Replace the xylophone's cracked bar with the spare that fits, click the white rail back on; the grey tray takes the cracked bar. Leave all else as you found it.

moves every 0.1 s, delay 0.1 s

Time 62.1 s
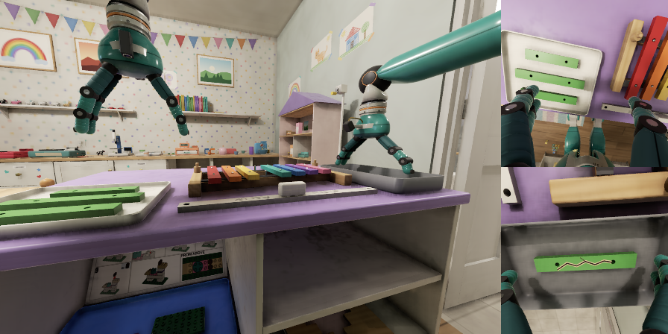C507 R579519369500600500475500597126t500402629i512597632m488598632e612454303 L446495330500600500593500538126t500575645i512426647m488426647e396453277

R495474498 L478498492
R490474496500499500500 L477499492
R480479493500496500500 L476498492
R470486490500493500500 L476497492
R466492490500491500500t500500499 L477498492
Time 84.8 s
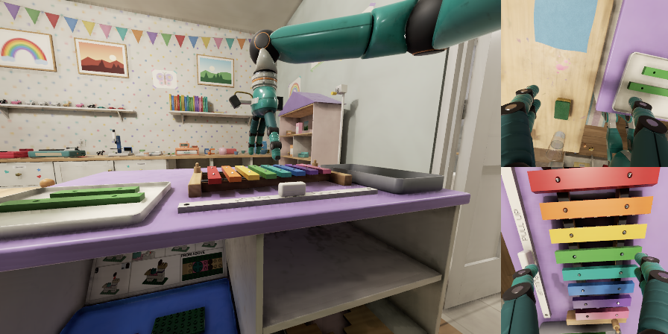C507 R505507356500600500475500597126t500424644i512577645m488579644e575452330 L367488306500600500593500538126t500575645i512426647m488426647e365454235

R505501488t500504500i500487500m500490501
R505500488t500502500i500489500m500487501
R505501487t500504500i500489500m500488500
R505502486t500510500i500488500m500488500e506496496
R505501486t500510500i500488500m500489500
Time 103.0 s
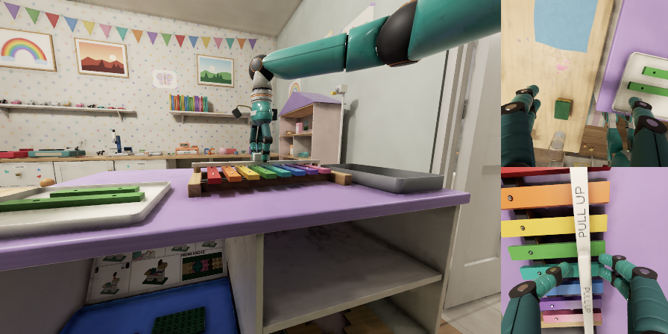C507 R505510376500600500475500597045t500468646i512531647m488531647e567455333 L367487306500600500593500538126t500575645i512426647m488426647e365454235

R500493500t500474500i500528500m500528500
R501491500t500471499i500528499m500528499
R501489501t500475499i500524498m500524498
R500487501t500475494i500527492m500528492
R500487500t500476488i500529486m500529486
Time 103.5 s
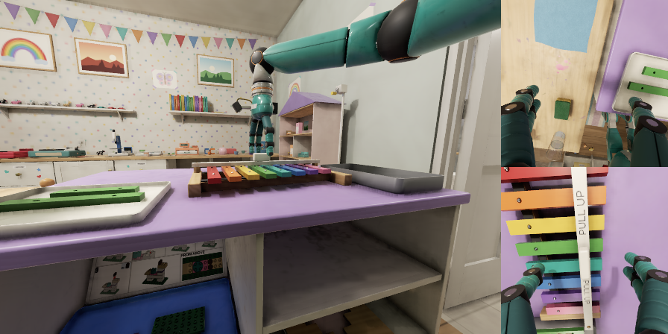C507 R505505376500600500475500597124t500428645i512569646m488570646e566454333 L367487306500600500593500538126t500575645i512426647m488426647e365454235

R500487500t500476483i500529483m500529483
R500487500t500479484e498491498
R501487499
R502487498t500494495i500504497
R503488497
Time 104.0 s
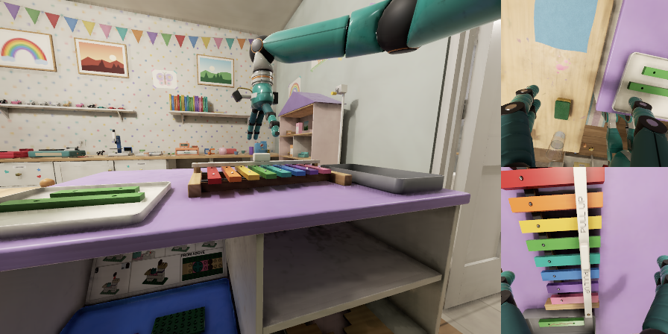C507 R505498375500600500475500597126t500398626i512600630m488601629e566450332 L367488306500600500593500538126t500575645i512426647m488426647e365454235

R503488496
R504489494
R504490493
R505491492
R506491491
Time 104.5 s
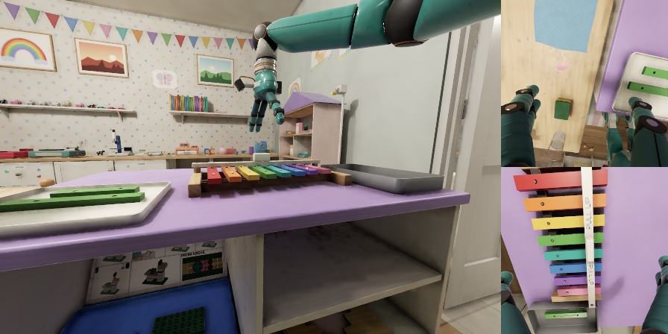C507 R507492372500600500475500597126t500398626i512601629m488602629e568448331 L367488306500600500593500538126t500575645i512426647m488426647e365454235

R507492491
R507493492
R507494491
R508494490
R508494489
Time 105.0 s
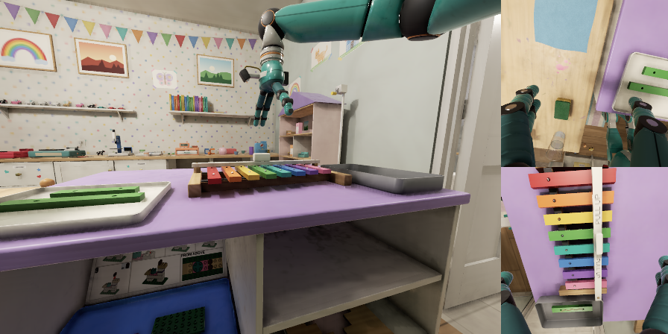C507 R511488368500600500475500597126t500398626i512601629m488602629e573446329 L367488306500600500593500538126t500575645i512426647m488426647e365454235

R508494489
R508494490
R507495490
R507494491
R506494492
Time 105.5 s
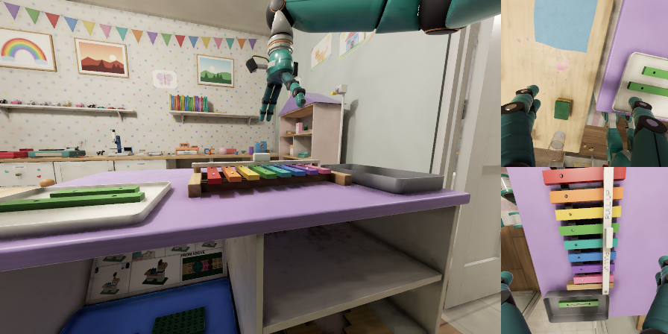C507 R515485362500600501475499597126t500398626i512601629m488602629e578445326 L367488306500600500593500538126t500575645i512426647m488426647e365454235

R505494493
R504495495
R502497496
R501498497
hold
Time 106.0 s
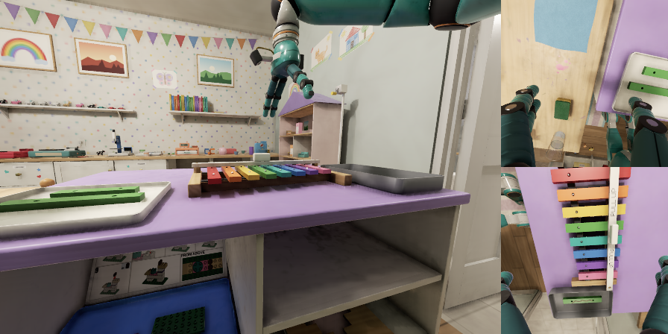C507 R517483359500600500475500597126t500398626i512601629m488602629e581445325 L367488306500600500593500538126t500575645i512426647m488426647e365454235

hold
hold
hold
hold
hold
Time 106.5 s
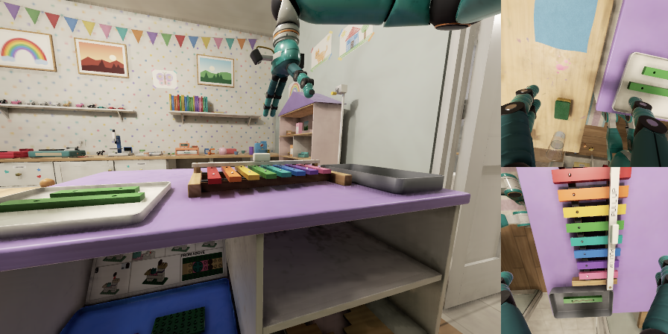C507 R517483359500600500475500597126t500398626i512601629m488602629e581444325 L367488306500600500593500538126t500575645i512426647m488426647e365454235

hold
hold
hold
hold
hold
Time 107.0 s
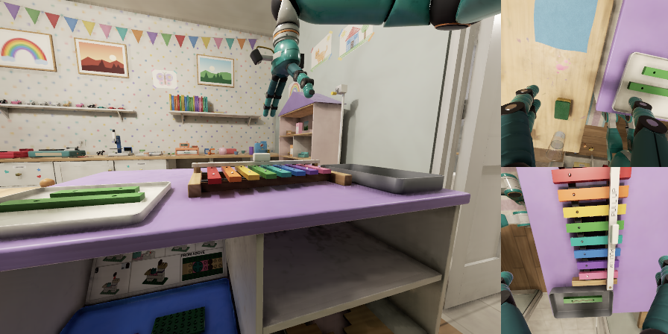C507 R517483359500600500475500597126t500398626i512601629m488602629e581444325 L367488306500600500593500538126t500575645i512426647m488426647e365454235

done
